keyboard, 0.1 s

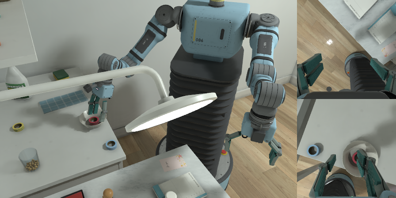R -218 679 825, -25 94 -23, -67 0 74, 58. L 313 605 534, 0 100 0, -94 0 33, 120. Camera 1507, 0 59 81, 100 0 0

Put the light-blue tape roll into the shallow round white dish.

R> d14 s18 z7
